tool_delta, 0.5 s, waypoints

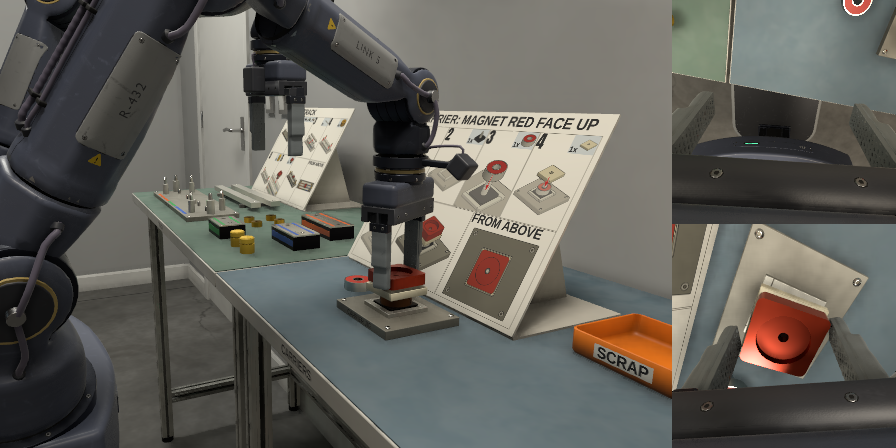R 81 213 729, 0 100 0, -56 0 -83, 71. L -91 61 887, 0 100 0, 55 0 -84, 110. Camera 275, 0 20 98, 100 -1 0

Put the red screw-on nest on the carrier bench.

R498499498500501444501 L499498500500500500500
